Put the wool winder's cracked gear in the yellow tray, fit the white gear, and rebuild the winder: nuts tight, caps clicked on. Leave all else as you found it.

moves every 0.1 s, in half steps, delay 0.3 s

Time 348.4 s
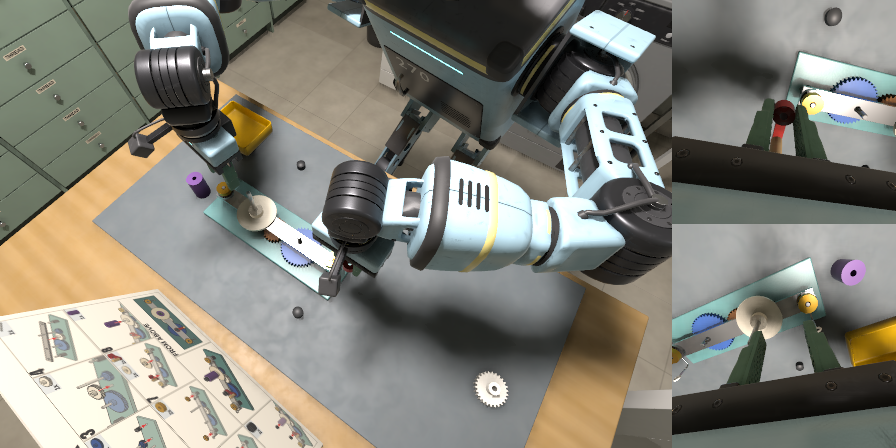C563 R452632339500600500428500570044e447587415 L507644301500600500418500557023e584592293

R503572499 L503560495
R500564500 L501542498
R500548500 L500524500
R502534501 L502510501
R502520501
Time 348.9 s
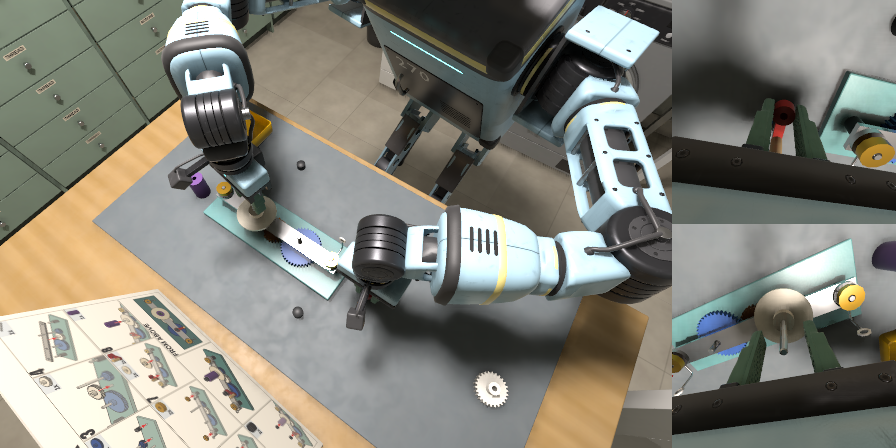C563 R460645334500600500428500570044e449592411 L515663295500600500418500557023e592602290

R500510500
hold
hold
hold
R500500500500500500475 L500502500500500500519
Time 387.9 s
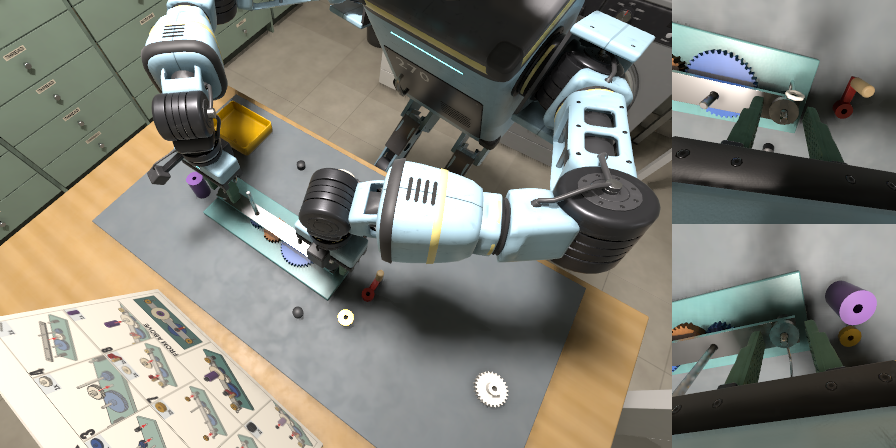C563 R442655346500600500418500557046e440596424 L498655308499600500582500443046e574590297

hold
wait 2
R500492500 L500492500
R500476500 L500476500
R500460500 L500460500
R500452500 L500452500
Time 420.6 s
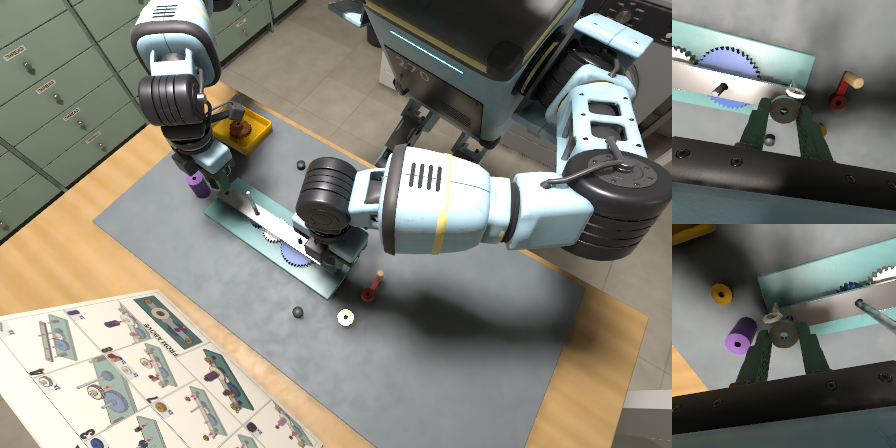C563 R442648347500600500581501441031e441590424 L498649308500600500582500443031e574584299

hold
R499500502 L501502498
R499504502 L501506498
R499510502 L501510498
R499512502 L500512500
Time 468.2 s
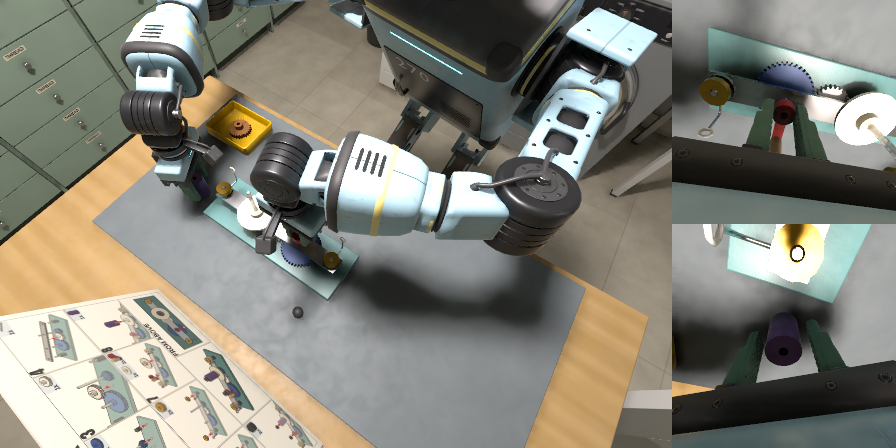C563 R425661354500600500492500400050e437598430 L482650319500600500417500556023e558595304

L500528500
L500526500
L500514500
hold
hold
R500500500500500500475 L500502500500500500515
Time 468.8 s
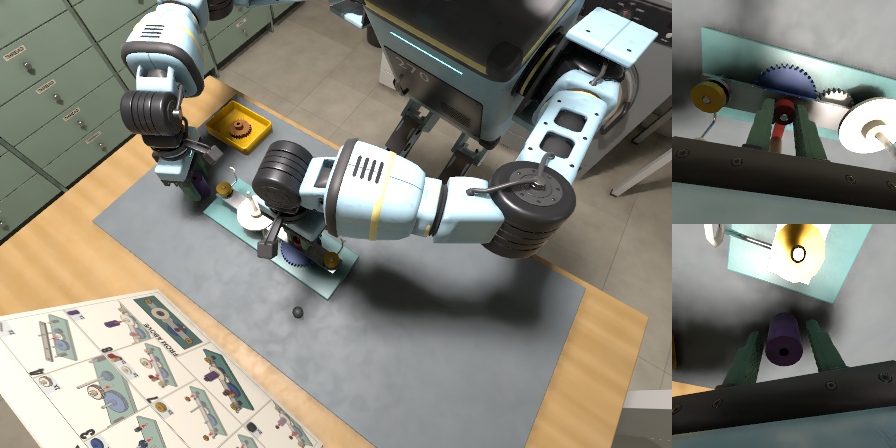C563 R425661354500600500492500400050e437598430 L482654319500600500417500556023e558597304

hold
hold
hold
R500496500 L500496500
R501478498 L500482500
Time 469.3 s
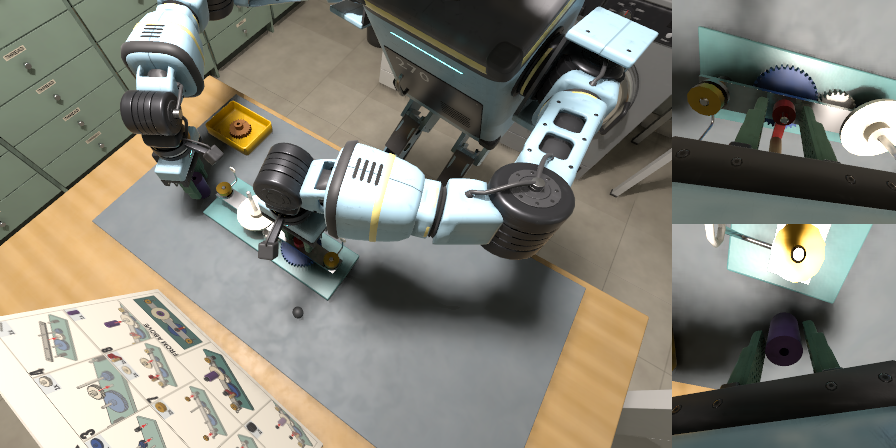C563 R425661354500600500492500400035e437598430 L482655319500600500417500556038e558598304

R505454496500500500492 L499468497
R518432490 L501468479
R529418483 L500478458
R543418475 L498490431
R554424469e523458474 L496500414
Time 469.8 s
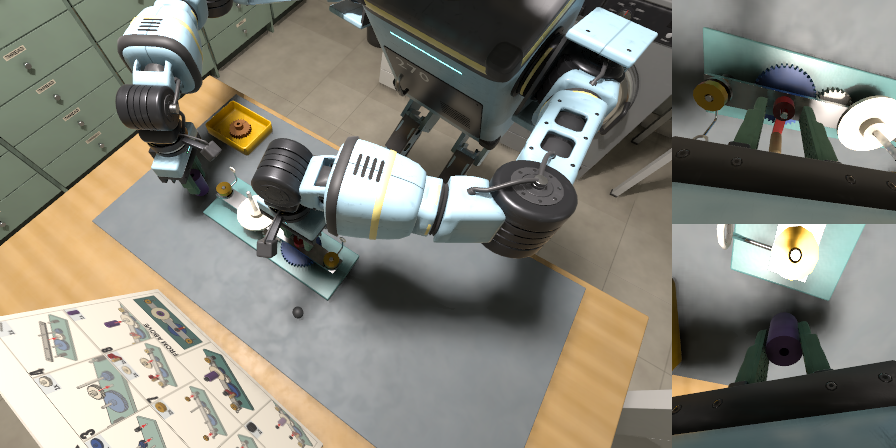C563 R426657354500600500492500400032e437596430 L482652318500600500417500556038e558596304

R562432463e529458468 L498514407
R569440460 L499524413
R575452457 L500534427
R576462455 L498540445
R572474459 L499540467
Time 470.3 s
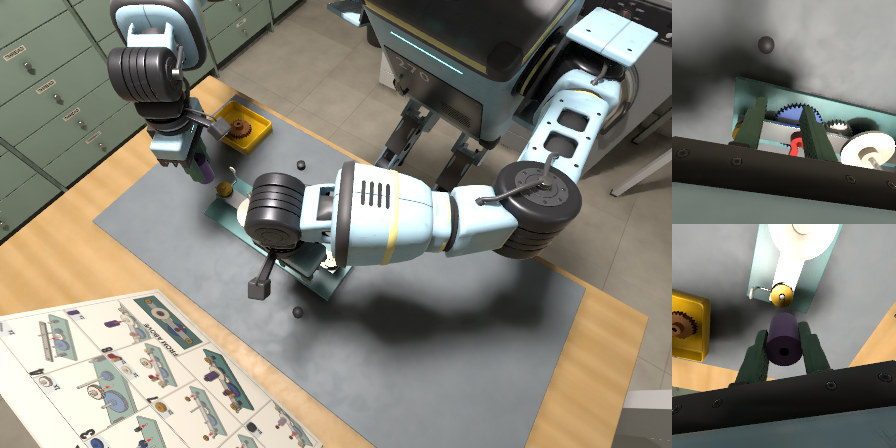C563 R438636347499600500492500400032e442585424 L482650300500600500417500556038e559597304

R560488466 L499532486
R542502477 L499518495
R524512487
R510510495
hold
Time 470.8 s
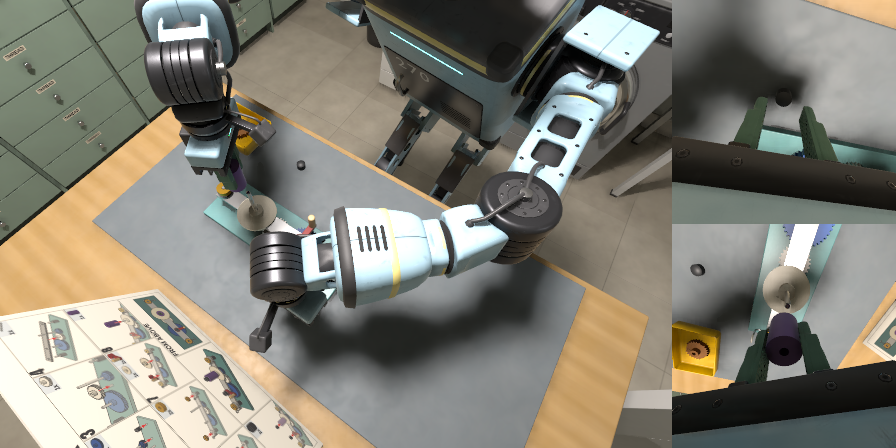C563 R457627336499600500492500400032e451580413 L482659287500600500417500556038e557603304

hold
R500500500
L500502500
R500504500 L500518500
R500506500 L501534498
R500510500 L501532498
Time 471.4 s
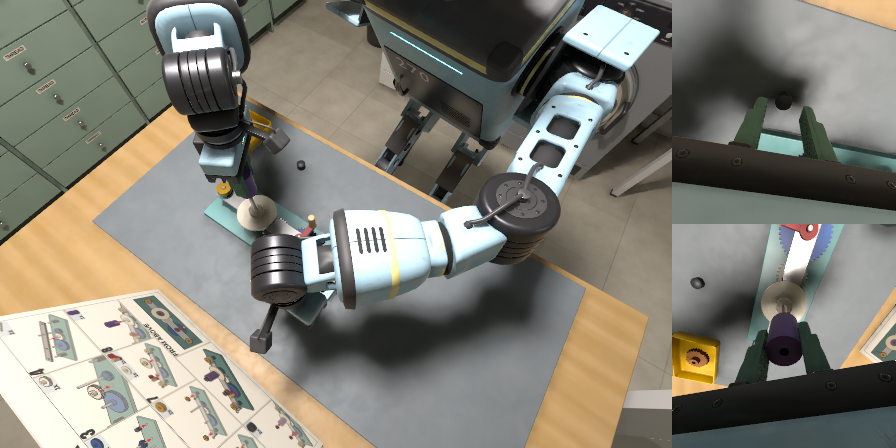C563 R460628334500600500492500400032e452581411 L482660287500600500417500556038e557603304

R500512500 L498518499
R500510500
R500504500
hold
hold
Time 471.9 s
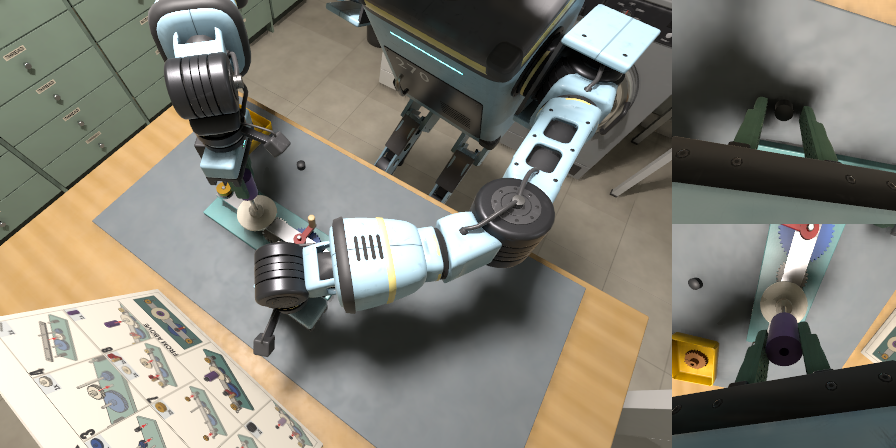C563 R460630334500600500492500400032e452582411 L482666287500600500417500556038e557606304

R500528500
R500556500
R500564500
R500554500
R500538500
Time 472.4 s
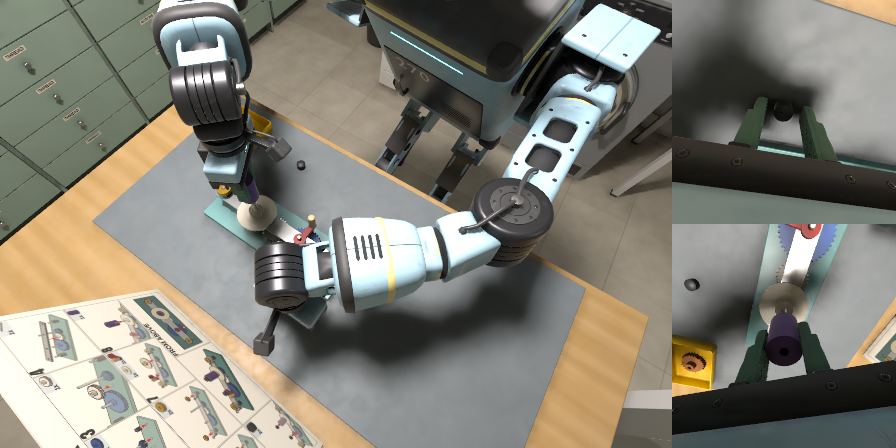C563 R460635334499600500492500400032e452583411 L482666287500600500417500556038e557606304

R500522500
R502510501
hold
hold
R500502500500500500514 L500502500500500500473
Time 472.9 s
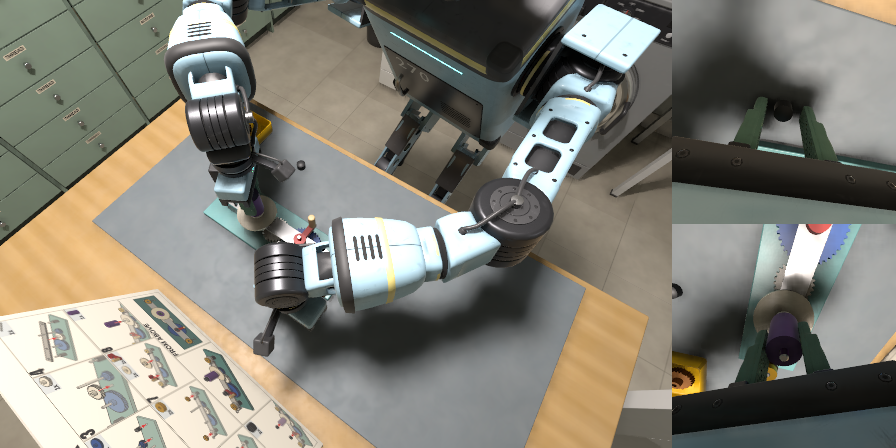C563 R460646334500600500492500400032e450589411 L482666287500600500417500556038e557606304

R500502500500500500511
R500500500 L500500500
hold
R500490500
R500476500
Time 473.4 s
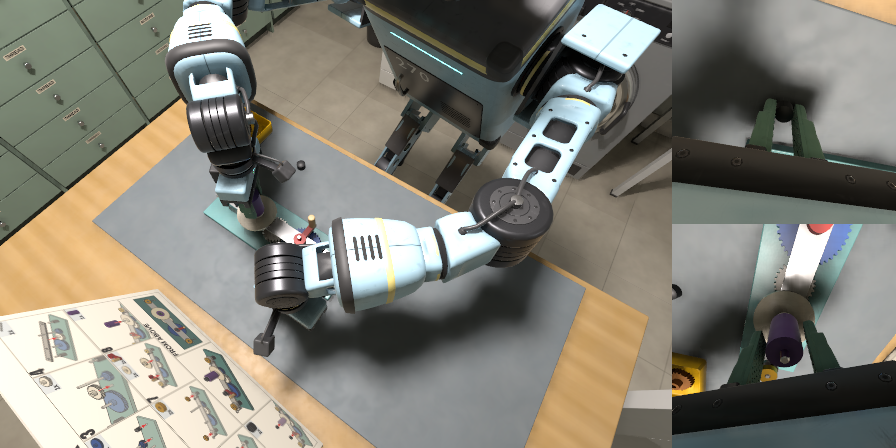C563 R460646334500600500492500400043e449589411 L482666287500600500417500556019e557606304

R500462500
R500450500
R505446510 L501486503
R516450528e496464526 L502464508
R528466554 L502442527e507462497
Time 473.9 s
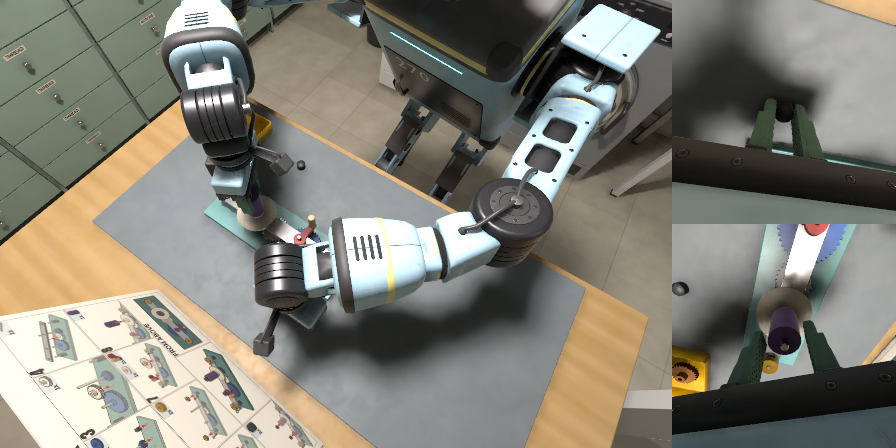C563 R460640335500600500492500400043e450587411 L482666287500600500417500556019e557606304

R541492579 L501432552
R547518592 L501436575500502500500
R549536593 L503450591
R546554586 L502466593
R541568579 L500480584501502498500
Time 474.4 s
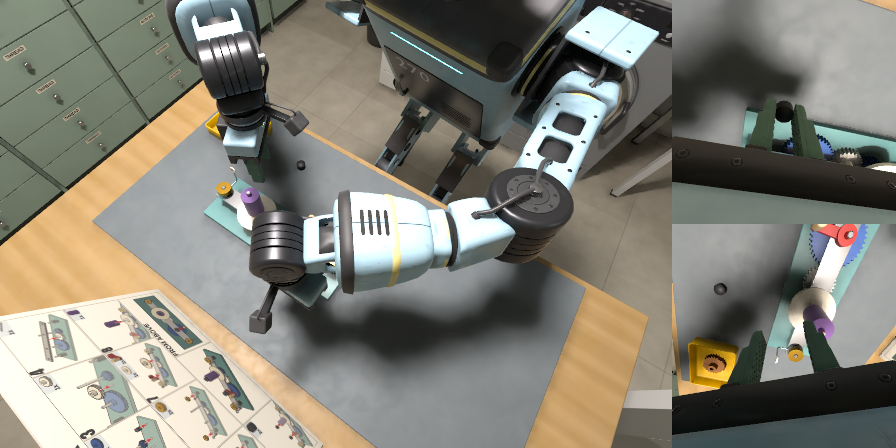C563 R467632348499600499492499400043e447580420 L482654295500600500417500556019e559600303

R532580566 L501494568
R525582548 L501502548
R517576529501500498500e489528507 L499504528
R508558514 L500504512
R502536504
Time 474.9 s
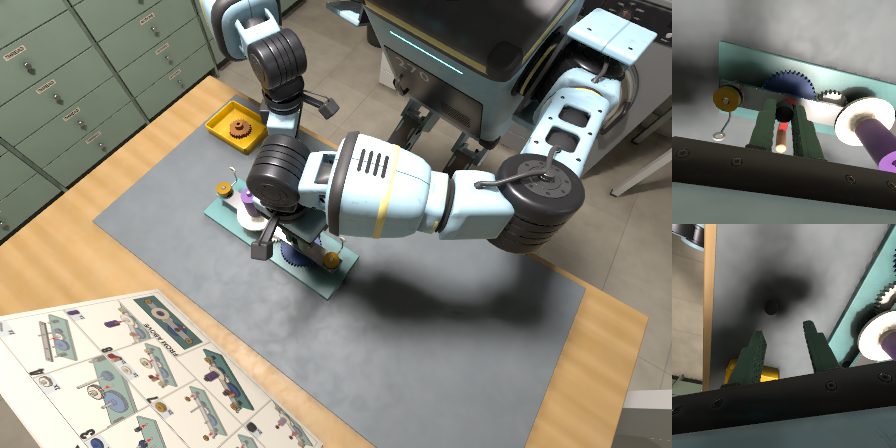C563 R478649368499600499492499400043e439584434 L482647316501600499418501557019e559594304

R502516501
hold
hold
hold
R500518500500500500495 L500502500
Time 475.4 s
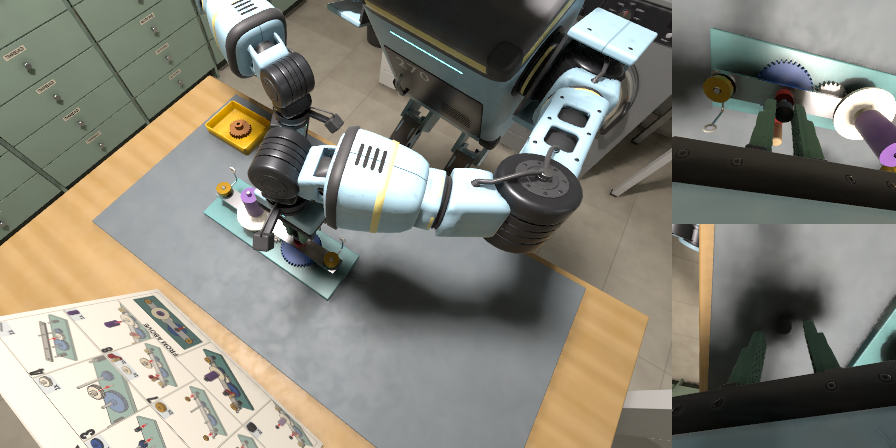C563 R479660371500600500492500400043e437589434 L482648319500600500418500557019e558594305

R500534500 L499504497
R500532500 L499510497
R500520500 L500512500
L502510501
L500504500
hold
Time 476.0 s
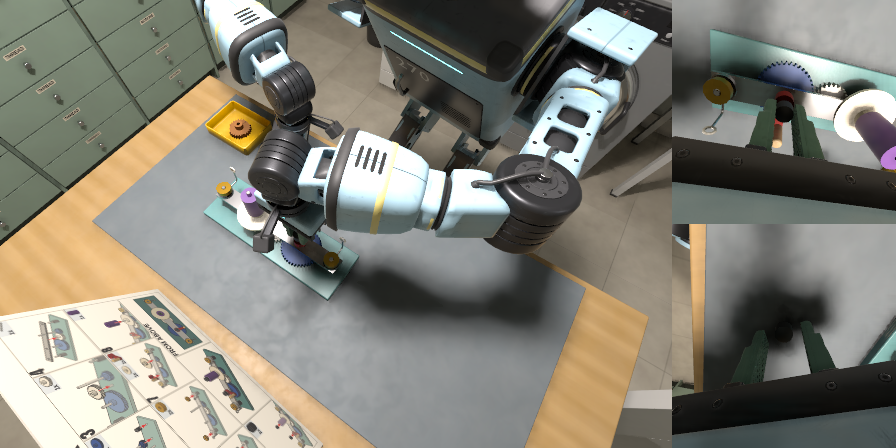C563 R480665371500600500492500400038e437592433 L482649319500600500418500557019e558595305

hold
L500508500
L500516500
L500514500
L500512500
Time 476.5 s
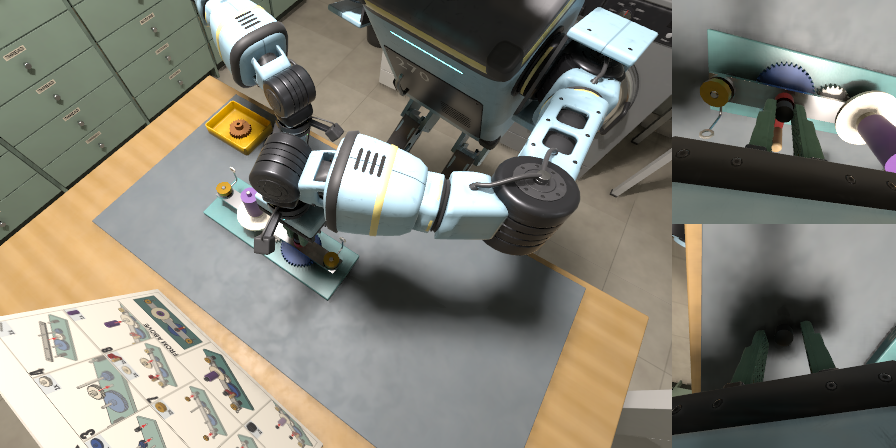C563 R480666371500600500492500400038e437593433 L482650319500600500418500557019e558595305

hold
hold
L500504500
L500498500
L502496501
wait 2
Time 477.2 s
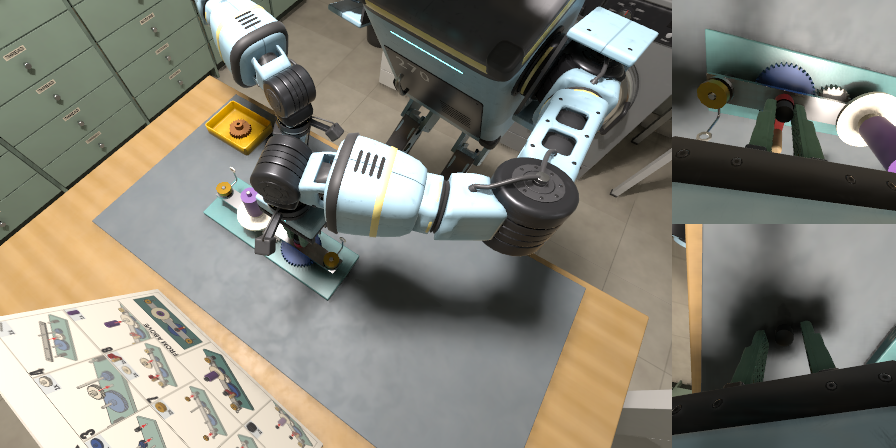C563 R480666371500600500492500400038e437593433 L482651319500600500418500557019e558596304

L500500500
hold
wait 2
R500500500500500500473 L502500501500500500540
L500500500500500500540
L500500500500500500540
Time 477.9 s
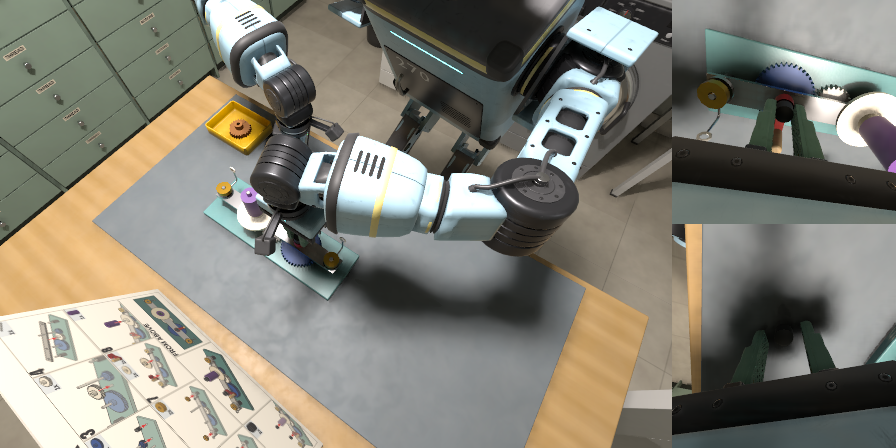C563 R480666371500600500492500400038e437593433 L482651319500600500418500557019e558596304

L500500500500500500527
hold
hold
R500492500 L503492499
R499472497 L509470501
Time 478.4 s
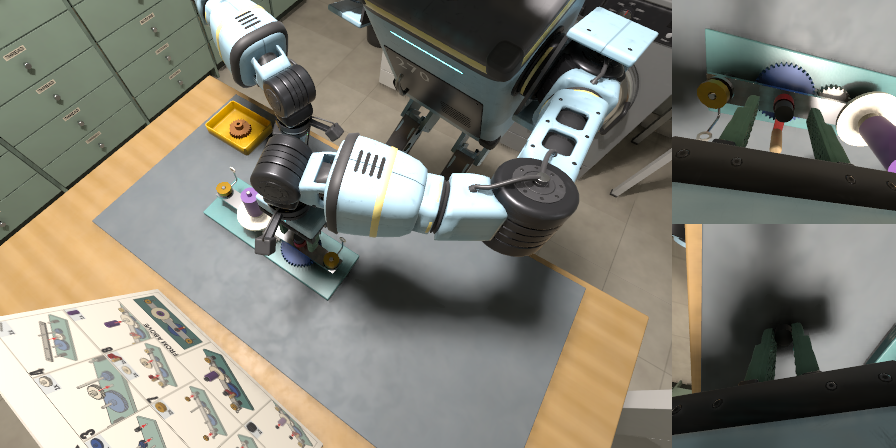C563 R480666371500600500492500400019e437593433 L482651319500600500418500557060e558596304

R496448491 L524452503
R489428479 L551444508
R481418465 L574448510
R475422452 L587462511
R468428441 L593472512
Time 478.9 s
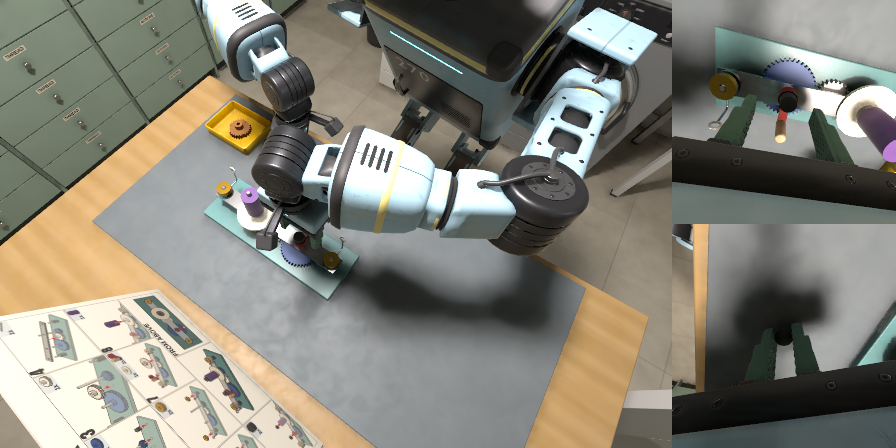C563 R479660371500600500492500400019e437590434 L485646319500600500418500557060e560593304

R462438432 L598480513
R460446427e528480454 L599484514e583488475
R459458421e532486447 L602490513e585490479
R459468421 L603494511e588498483
R464480429 L603498511e590502487
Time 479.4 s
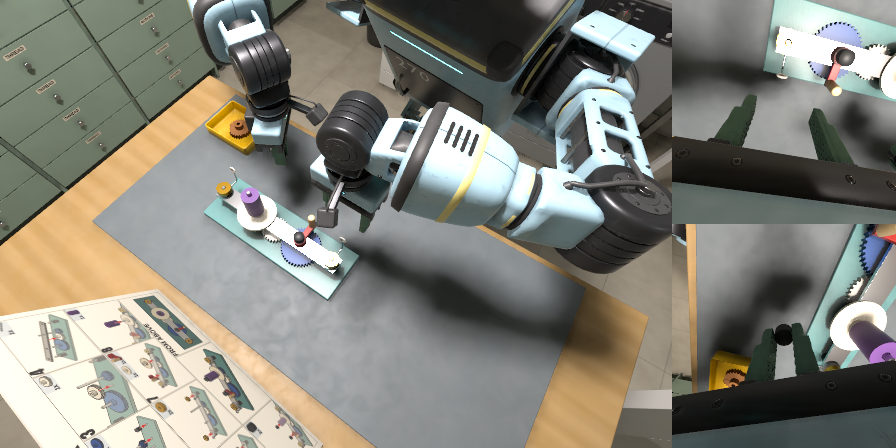C563 R472640357500600500492500400019e441583428 L507636322500600499418500557060e580588295

R470492442 L598500513
R477504460 L588502514
R486510477 L572502513
R492506490 L555502510
R497502498 L536502506
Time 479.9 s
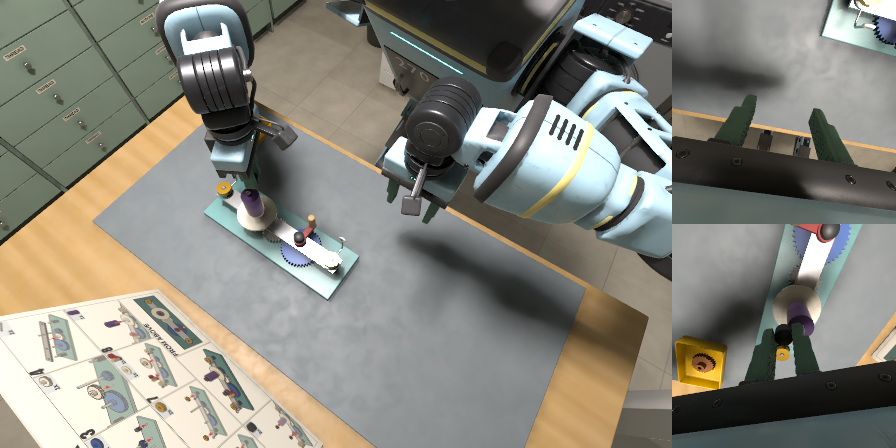C563 R462632338500600500492500400019e450582414 L534634326500600499418500557060e603587292

L517502503
R500502500 L504500500
hold
hold
R501500498
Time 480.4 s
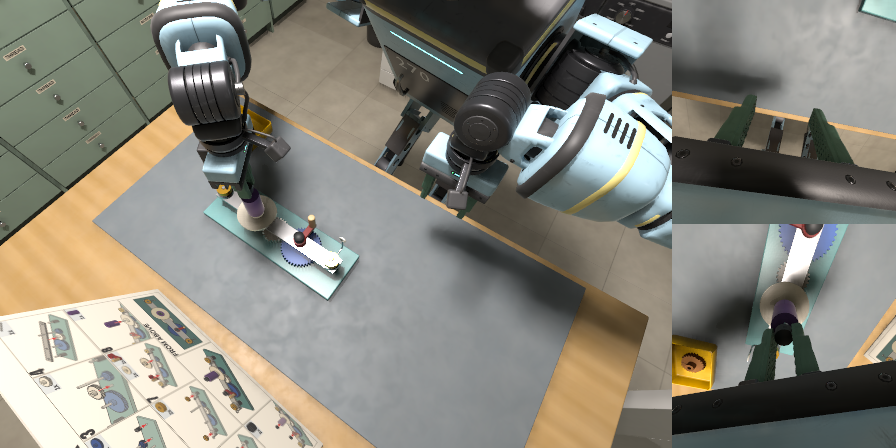C563 R460633335500600500492500400019e451583411 L547634328500600500418500557060e615590292

hold
R501508498
R500516500
R500514500
hold
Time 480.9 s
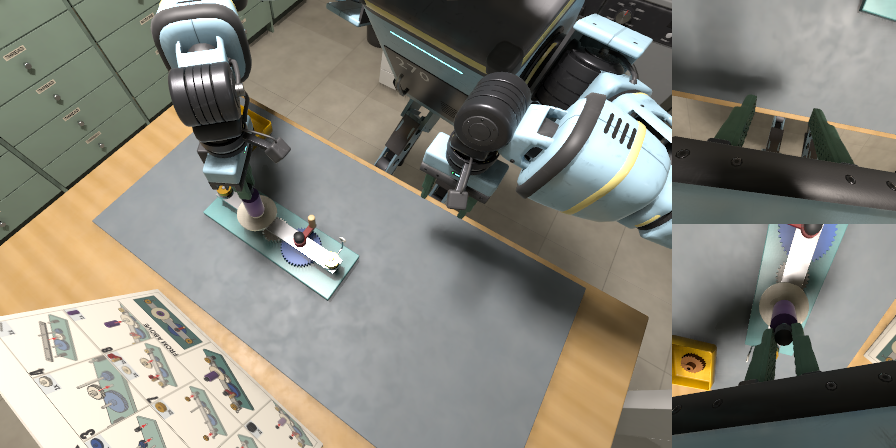C563 R460633335500600500492500400019e451583411 L547634328500600500418500557060e615590292

hold
hold
R500508500
R501514498
R500514500
hold
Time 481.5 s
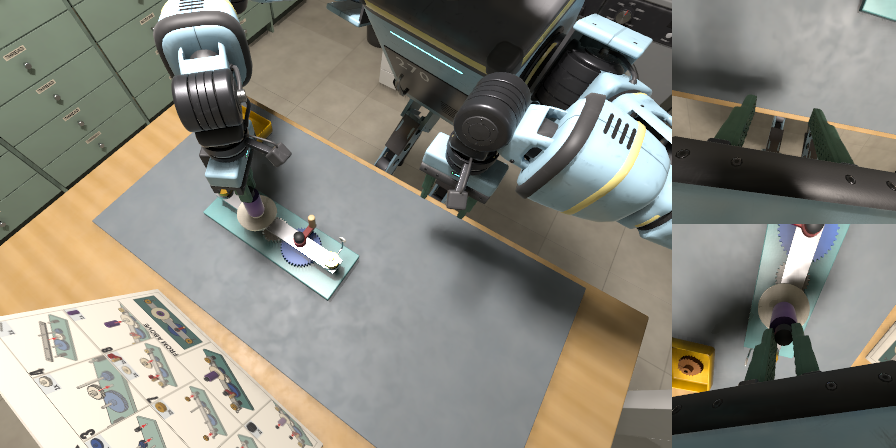C563 R460636334500600500492500400019e451584411 L547634328500600500418500557060e614590292

R501514498
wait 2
R501504498
R501498498
R501496498
hold
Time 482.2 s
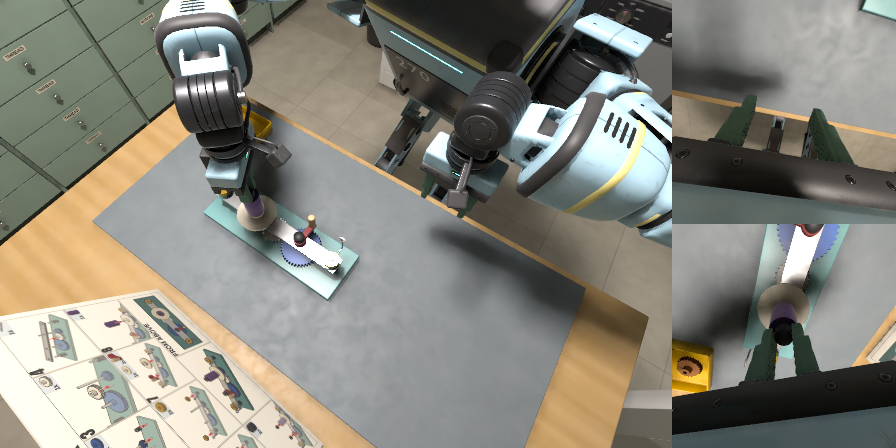C563 R460636334500600500491499400019e451585411 L547634328500600500418500557060e614590292

hold
R500500500
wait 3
R500500500500500500540
R500500500500500500540
R500500500500500500539
hold
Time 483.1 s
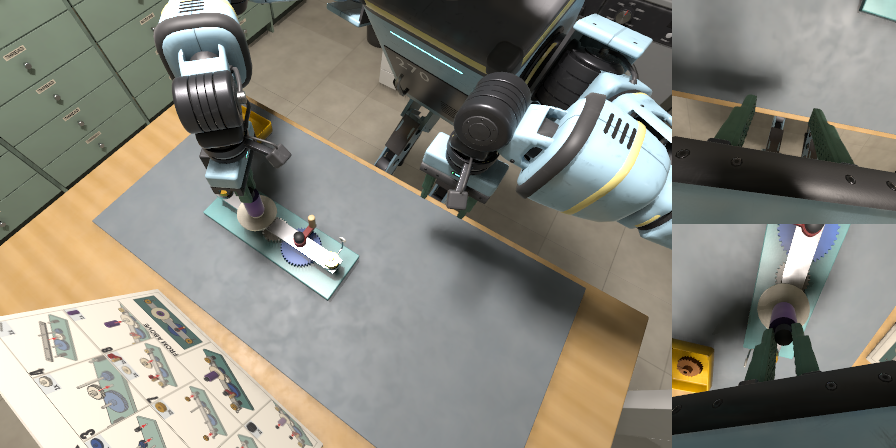C563 R460636334500600500492500400019e451585411 L547634328500600500418500557060e614590292

hold
hold
R500496500
R501488498
R504476505
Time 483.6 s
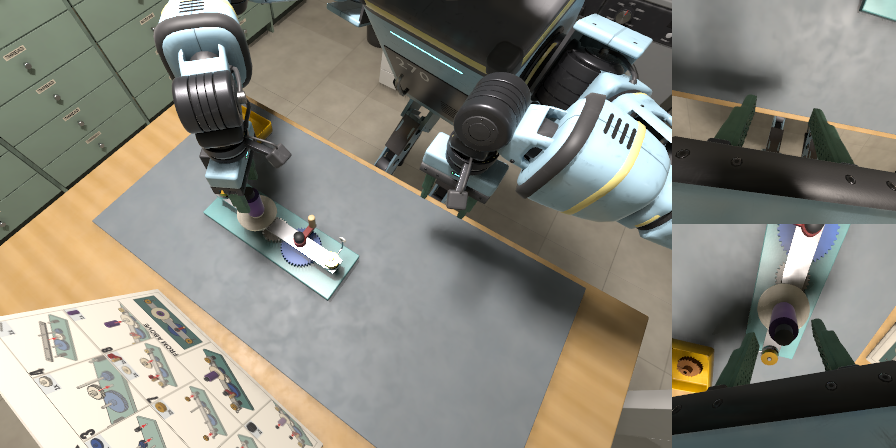C563 R460636334500600500492500400060e451585411 L547634328500600500418500557060e614590292

R508464526
R514462551
R520474578
R526488596
R528500601
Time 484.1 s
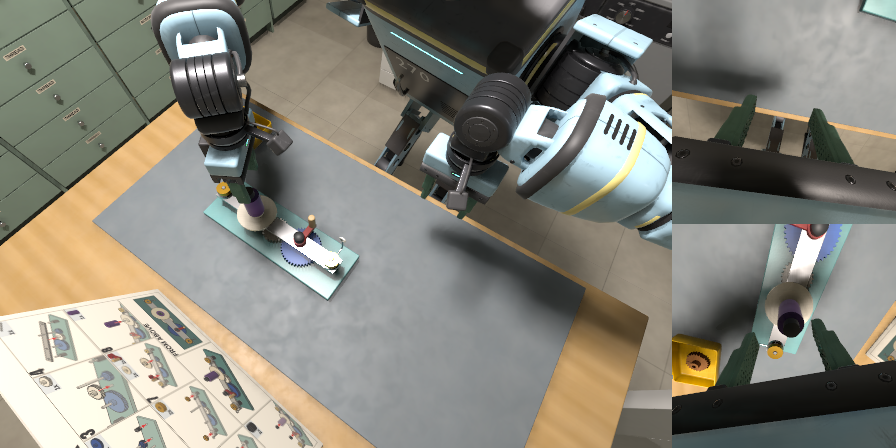C563 R461631338500600500492500400060e450582413 L547634328500600500418500557060e614590292

R529506602
R530510605
R530512605e478498583
R529514602e483500578
R530514598e488502574
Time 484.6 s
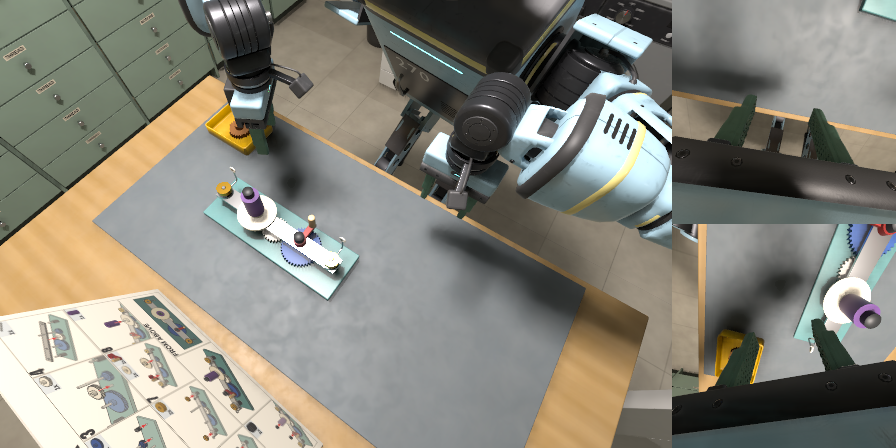C563 R468629363499600499492499400060e441579433 L547634328500600500418500557060e615590292

R526516588
R523516575
R517514557
R510508537
R506504518
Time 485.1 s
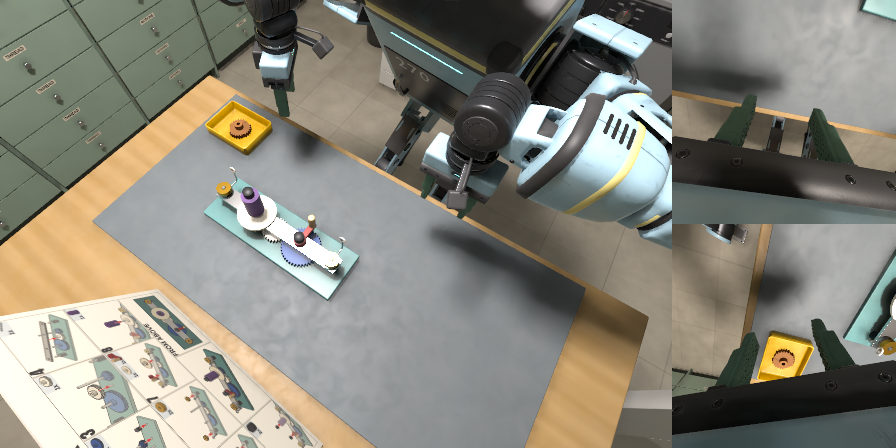C563 R475633389499600499492499400060e436579454 L547634328500600500418500557060e615590292

hold
hold
hold
hold
hold
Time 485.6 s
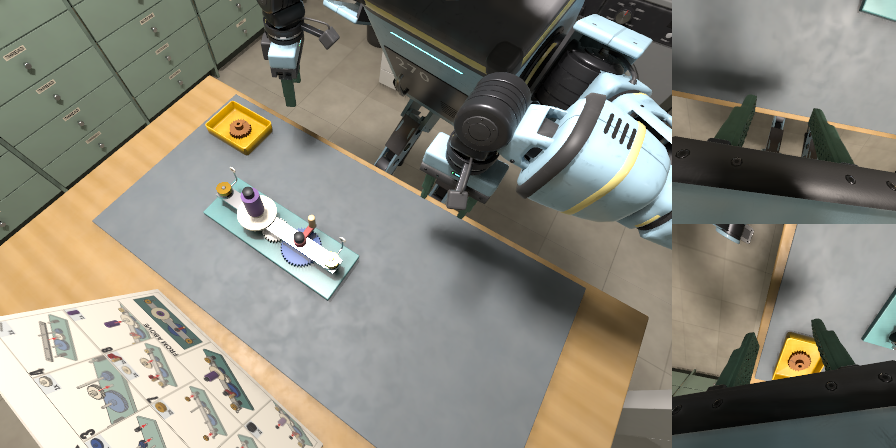C563 R477634396500600500492500400060e435581461 L547634328500600500418500557060e615590292

hold
hold
hold
hold
hold
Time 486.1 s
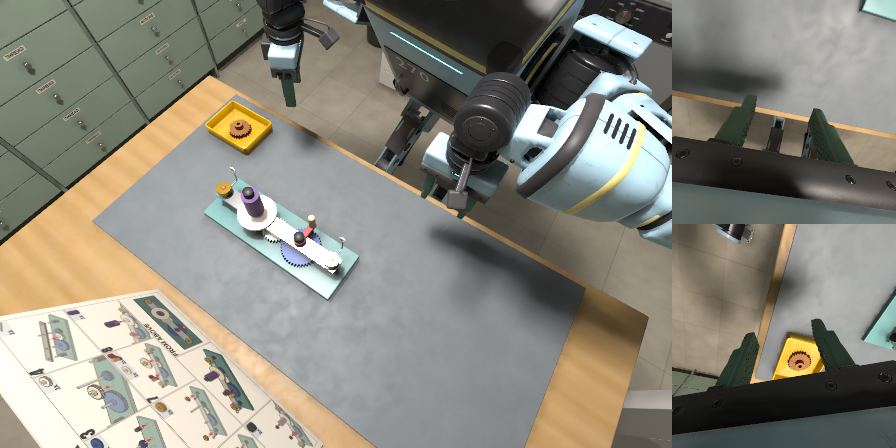C563 R477634396500600500492500400060e435581461 L547634328500600500418500557060e614590292

hold
hold
hold
hold
hold
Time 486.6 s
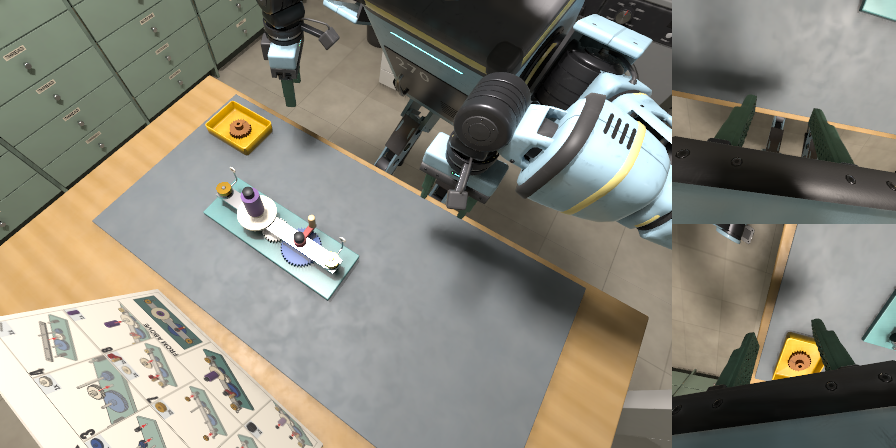C563 R477634396500600500492500400060e435581461 L547634328500600500418500557060e614590292

done
